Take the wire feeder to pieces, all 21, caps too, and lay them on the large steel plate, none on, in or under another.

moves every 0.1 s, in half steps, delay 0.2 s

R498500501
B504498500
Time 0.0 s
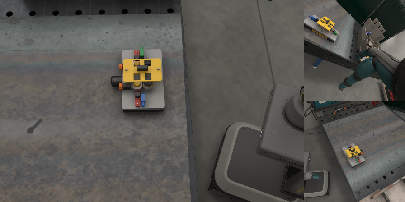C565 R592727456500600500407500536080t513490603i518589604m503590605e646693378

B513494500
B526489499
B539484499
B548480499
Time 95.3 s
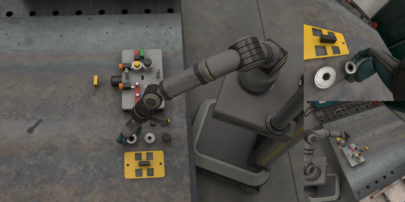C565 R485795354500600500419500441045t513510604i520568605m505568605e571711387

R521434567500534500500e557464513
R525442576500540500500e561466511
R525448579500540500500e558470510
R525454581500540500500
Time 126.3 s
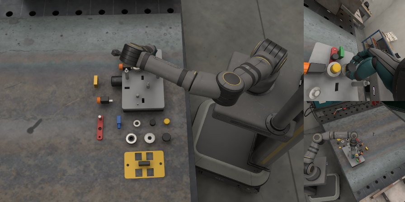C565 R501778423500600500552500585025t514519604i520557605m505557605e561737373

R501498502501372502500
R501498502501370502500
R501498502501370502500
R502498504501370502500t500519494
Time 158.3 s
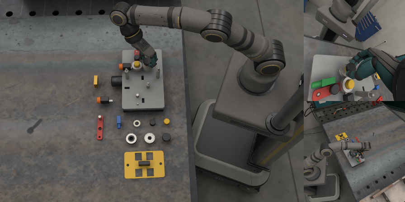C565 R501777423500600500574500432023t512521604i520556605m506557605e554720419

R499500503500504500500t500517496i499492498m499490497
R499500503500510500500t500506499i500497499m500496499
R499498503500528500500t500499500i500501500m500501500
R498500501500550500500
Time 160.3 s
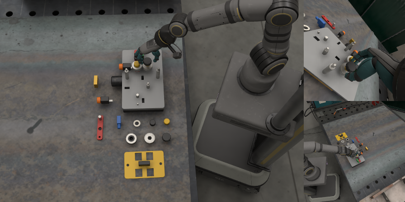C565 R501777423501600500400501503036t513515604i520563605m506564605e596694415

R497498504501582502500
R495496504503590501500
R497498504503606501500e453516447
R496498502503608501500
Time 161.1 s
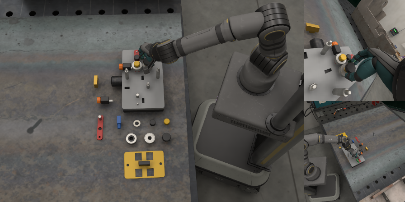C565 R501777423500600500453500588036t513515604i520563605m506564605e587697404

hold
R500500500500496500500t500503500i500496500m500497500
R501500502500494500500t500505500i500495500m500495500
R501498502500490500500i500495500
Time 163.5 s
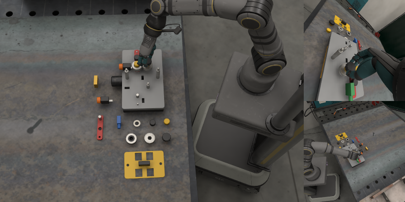C565 R500777423499600500453500412023t513521604i521557605m505556605e578700416

R504500503499368498500
R502500504499370498500
R501500502502376499500e439566494
R501496502500412500500
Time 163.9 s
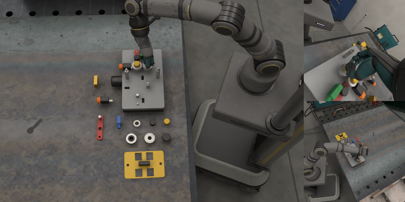C565 R501777423499600500534500406023t513521604i521557605m505557605e562711419

R501492502500456500500
Ri497488496m500491497
hold
R501498502
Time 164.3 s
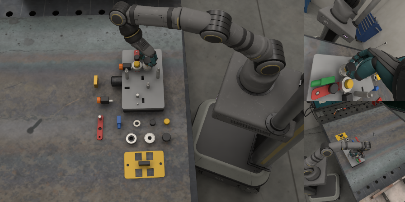C565 R501776423500600500575500433023t512521604i521557605m505557605e554720418

hold
hold
R501486502
R502472504
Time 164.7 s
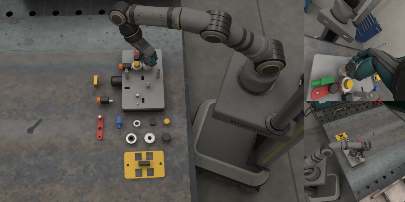C565 R501776423500600500575500433023t512521604i520557605m505557605e554720418

R505464515500508500500
R511466532500516500500e514486524
R517482558500528500500e518482533
R524498577500536500500
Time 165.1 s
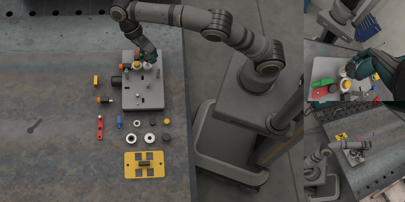C565 R501771425500600500573500431023t512521604i520557605m505556605e554719419

R526516587500542500500
R528524591500542500500
R526530592500544500500
R526532592500544500500
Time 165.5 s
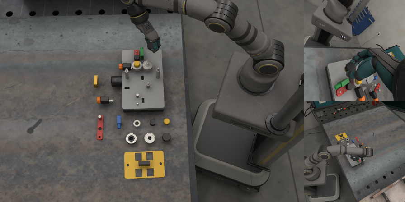C565 R505772438500600500555500417023t512521604i520557605m505556605e558716425

R526536592500544500500
R527540589500542500500
R526544587502542499500
R525546581502538499500
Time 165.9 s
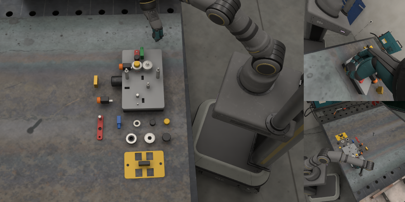C565 R510778455500600500530500405023t512521604i520557605m505556605e560716433

R520548570500534500500e497522530
R515548555500526500500
R509548533500516500500
R505544515
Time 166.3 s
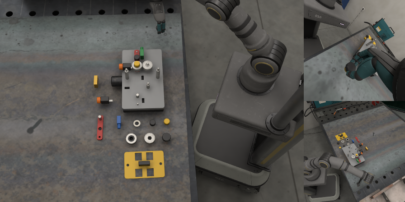C565 R514787469500600500507499400023t512521604i520557605m505556605e561719440

R502536504
R500524500
R500514500
hold
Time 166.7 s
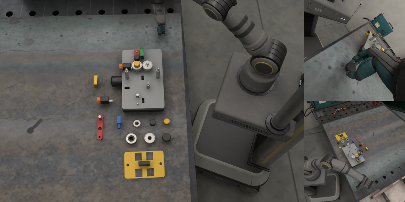C565 R515794472500600500502500400023t512521604i520557605m505556605e560722443

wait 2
R500500500t501510498i499494499m500495499
Rt500501500i500499500m500499500
Rt500499500i500501500m500501500
R500500500t500499500i500502500m500502500
R500498500t500498500i500502500m500503500
R500496500t500498500i500503500m500503500
R500484500t500492500i500508500m500508500
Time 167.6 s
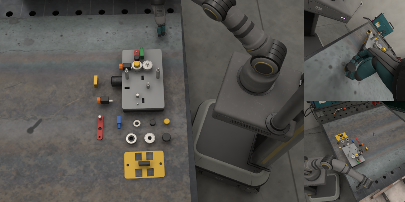C565 R515796472500600500502500400027t512519604i520559605m505558605e559723443

R499470498t500491500i500509500m500509500
R498450492501502502500t501493500
R494438478
R487436449500506500500
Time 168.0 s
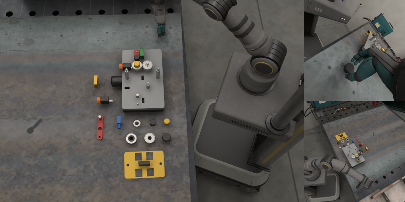C565 R515793472500600500502500400040t512513604i520566606m505565605e560722442

R478444422499510498500
R470454401499512498500
R469462393500514500500
R469468393500514500500e522462443
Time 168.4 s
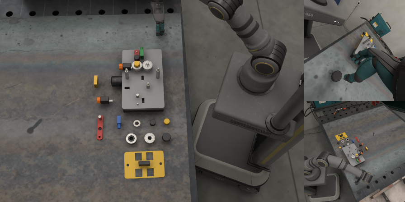C565 R512782464500600500499500400046t513510604i520569606m505569605e563715437

R470472395498514501500
R471478403498512501500
R474484408498510501500
R477492420500510500500
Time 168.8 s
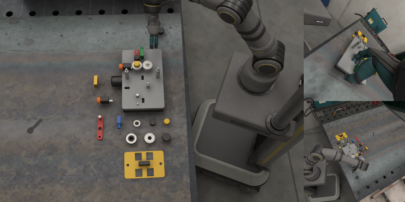C565 R507776444500600501490501401046t513510604i520569606m505569605e567708427

R480498430500508500500
R485508445500506500500
R488514461498504501500
R494514478
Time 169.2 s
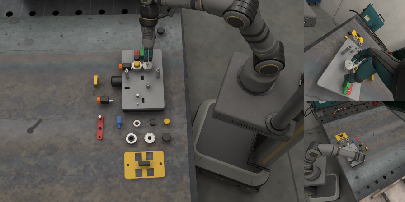C565 R502774429500600501483501401046t513510604i520569606m505569605e570705421

hold
hold
hold
R499512503500502500500
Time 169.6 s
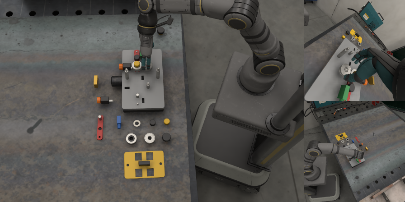C565 R501777423500600500482500402046t513510604i520569606m505569605e570704420

R498526501
R498536501
R500536500
R501530502
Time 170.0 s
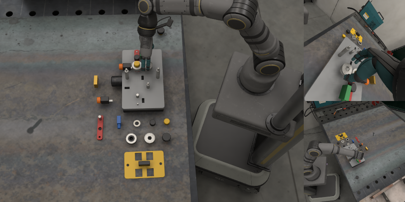C565 R501780423500600500481500402046t513510604i520569606m505569605e570705420

R501520502
R501512502
hold
hold
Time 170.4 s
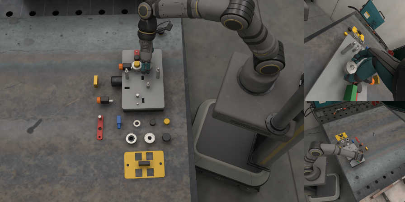C565 R501785423500600500481500402046t513510604i520569606m505569605e568706420

hold
Rt500504500i500497500m500497500
Rt500506500i500495500m500495500
Rt500506500
Rt500505500i500495500m500495500
Rt500504500i500494500m500495500
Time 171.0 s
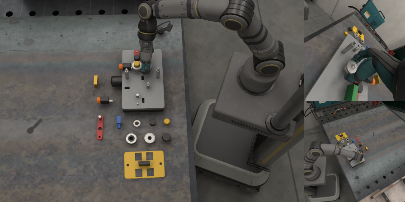C565 R501785423500600500481500402042t513512604i520567606m505566605e568706420

Rt500504500i500494500m500495500
Rt500502500i500498500m500499500
Rt500510499i499496499m500496499
Rt501517496i499493498m500493497
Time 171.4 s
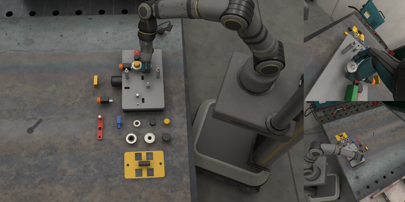C565 R501785423500600500481500402033t513516605i520562606m505562606e568706420

Rt501519495i499491498m500491497
R499498503t502520495i499489498m500489497
R499488503
R501476502
R501464502t501519495
R501458502
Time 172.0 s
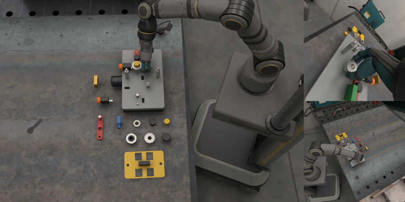C565 R500784423500600500481500402031t513517604i521561606m505561605e568706420

R501454511
R499456525500504500500
R499472558500508500500e494506510
R498492589500512500500
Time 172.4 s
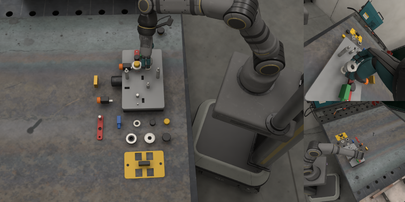C565 R501777424500600500481500402031t513517604i521561606m505561605e570705420

R498514612500514500500
R499528623500516500500
R499538623500516500500
R499544618500516500500
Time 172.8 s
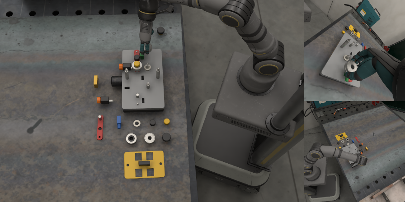C565 R500776440500600500473500404031t513517604i521561606m505561605e568707424

R500548606500514500500
R500552593500512500500
R500552575501510502500
R500552560501508502500
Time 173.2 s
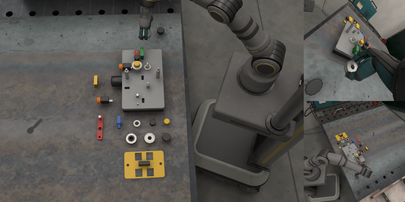C565 R500784461500600500464500407031t513517604i521561606m505561605e562715434

R500550538503506501500
R499546521
R499536507
R499524503
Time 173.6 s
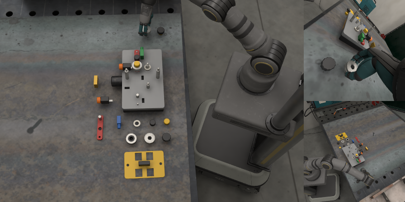C565 R500794471500600500460500408031t513517604i521561606m505561605e559723442

R501512502
hold
hold
hold
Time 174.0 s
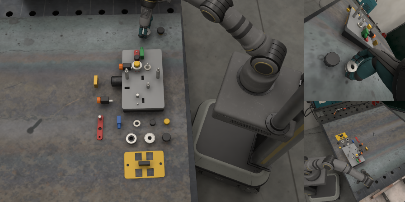C565 R500799472500600500460500409031t513517604i521561606m505561605e558725443

R500500500t501510498i499495499m500495499
R500502500t499500500i500499500m500499500
R500500500t500499500i500501500m500501500
Rt500499500i500502500m500502500
R500498500t500499500i500503500m500503500
R500496500t500498500i500503500m500503500
R500484500t500493500i500507500m500507500
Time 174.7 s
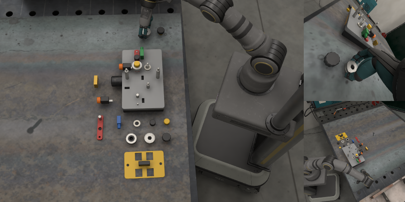C565 R500799472500600500460500409035t513515605i521563606m505563606e558725443

R501470497i499506500m500505500e500490491
R498450487500498500500t500496500i499504500
R495438471500494500500t500499500
R490434447500486500500t500501500
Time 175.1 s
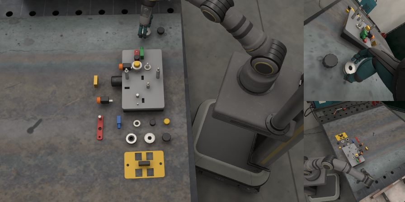C565 R500795471500600500460500409047t513509605i521569606m505569606e558725442

R485434423497480499500
R481438405499478498500
R480444399500476500500
R481452396500476500500
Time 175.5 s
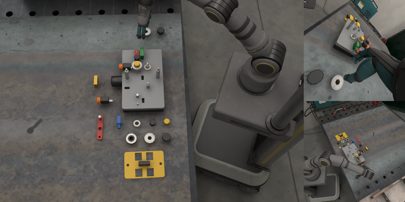C565 R498783461500600500468500405047t513509605i520569606m505569606e560719437

R482458398498476501500
R483464404499476498500
R485470412500478500500e495494462
R484478421500480500500
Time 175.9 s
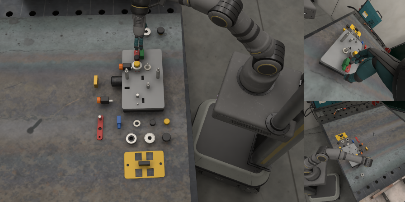C565 R494775442500600500482500402047t513510605i520569606m505569606e561714429

R487486431498484501500
R489500445498486501500
R492510460500490500500
R495510476500494500500
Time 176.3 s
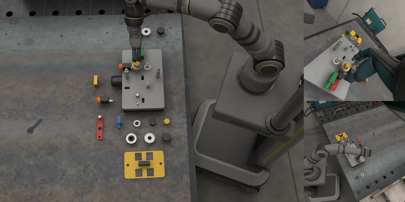C565 R491771427500600500495500400047t513510605i520569606m505569606e561713423

hold
hold
hold
R501514502t500503500i500498500m500497500
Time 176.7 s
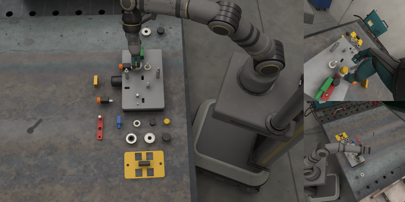C565 R490773423500600500498500400047t513510605i520569606m505569606e560713421

R501526502t500505500i500496500m500495500
R501536502m500495500
R501534502t500504500i500495500m500494500
R501528502t500504500i500494500
R501522502t499500500i500498500m500499500
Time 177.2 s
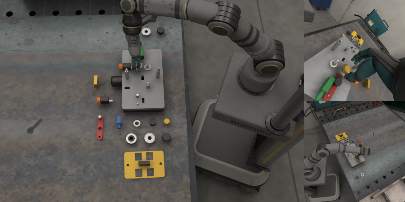C565 R491777423500600500498500400040t513513605i520566606m505565606e559714421

Rt500506499i500496499m500497499
Rt500501500i500499500m500499500
Rt500504499i500496499m500497499
Rt501510498i499494499m500494498
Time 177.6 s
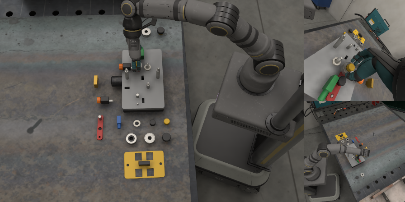C565 R491781423500600500498500400033t513516605i520562606m505562606e558715422

R500500500t500500501i500501500m501500500
Rt500498501i500502501
hold
Ri500501500
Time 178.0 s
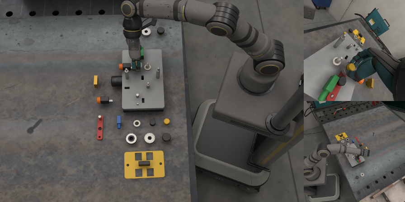C565 R490781423500600500498500400021t513523603i519557605m505557604e558715422

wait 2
Rt500506500i500495500m500495500
hold
Rt500506500i500495500m500495500
Rt500505500i500495500m500495500
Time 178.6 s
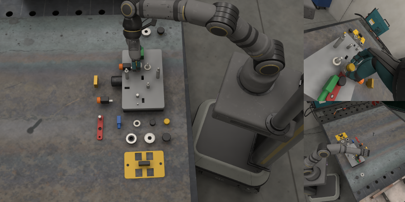C565 R490781423500600500498500400028t513519605i520560605m506560605e558715421

Rt500503500i500495500m500495500
Rt500500499i500499500m500497500
Rt500509497i499496498m499497498
R501500502t501518494i499493497m499494496
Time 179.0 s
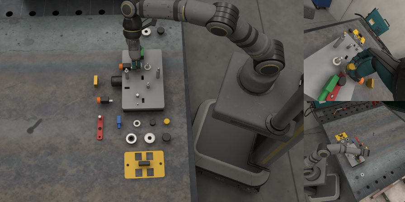C565 R490781423500600500498500400017t513524605i520554606m506554606e558715421

Rt502524491i499490496m499491495
Rt502522492
R501498497
R502498495
R501496493
R500492491
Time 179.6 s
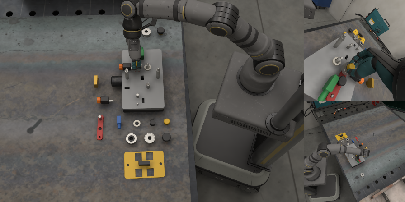C565 R490781423500600500498500400014t512526604i521553605m505553605e558715421

R500490491
R501488493
R502486495
R502490499
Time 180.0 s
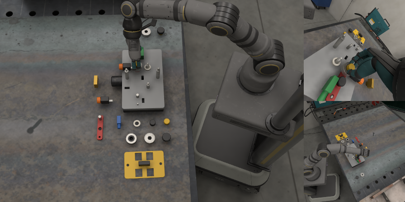C565 R490781423500600501498501400014t512525604i520552604m505552604e559715421

R500492500t504522492m500493497
hold
hold
R501500502t503515495i498494498m500495498
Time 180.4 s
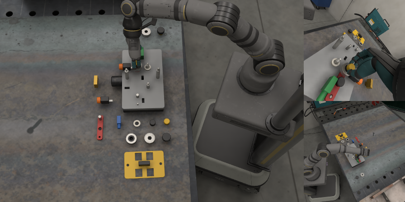C565 R490780423500600501498500400014t512525604i521552604m505552604e559714421

hold
Ri498493498
hold
hold
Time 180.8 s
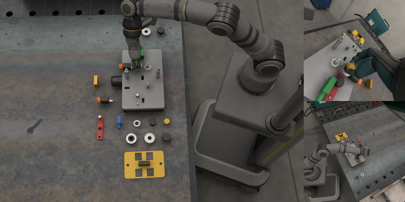C565 R490779422500600500498500400014t514526604i520554605m505553605e559714421

R502498504
hold
Rt500514496i499491498
hold
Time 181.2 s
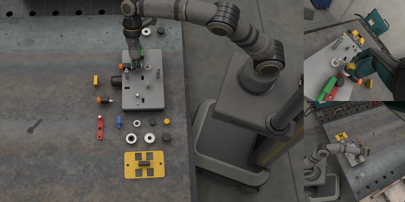C565 R491779422500600500498500400014t514526604i520555605m505553605e559714421

hold
R500486500t500512496i498493498m500495498
R502474504499502498500t500511497m500496499
R513466518499520498500t500509497i499494498
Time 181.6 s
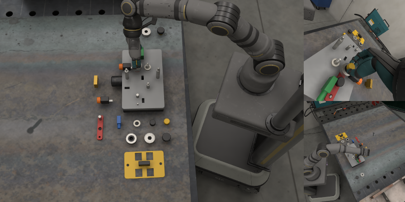C565 R491779423500600500498500400014t513526604i520554605m505553605e559714421

R528470535500540500500m500497499
R543484553498562501500t501508498i499495499
R551502564500576500500t501510498
R554518572500582500500t501511497i499494498m500496498
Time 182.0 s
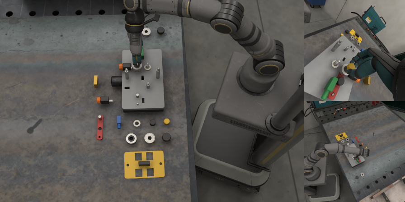C565 R493774425500600500487500401015t513526604i520554605m505553605e563711422

R555528573500584500500
R557536573500584500500
R556542571500584500500m500496499
R552548568500580500500
